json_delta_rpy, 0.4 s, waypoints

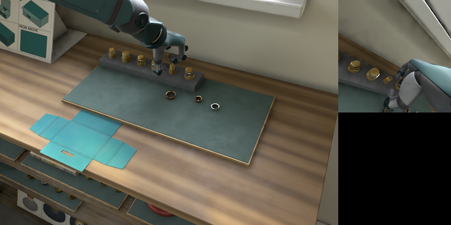R 697 -84 63, 0 0 -100, 99 -16 0, 21, tips 17 22 106, 17 72 108, 7 44 73. Camera 170 -524 584, 53 46 -71, 62 -79 -5

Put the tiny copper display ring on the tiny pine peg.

{"arm": {"position": {"x": -18.0, "y": -96.5, "z": -12.9}, "rotation": {"roll": 0.0, "pitch": 0.3, "yaw": -8.6}, "thumb": {"thumb_x": -0.3, "thumb_y": 0.1, "thumb_z": 0.1}, "index": {"index_x": -0.3, "index_y": -0.4, "index_z": -0.3}, "middle": {"middle_x": 0.0, "middle_y": 0.3, "middle_z": 1.3}}}
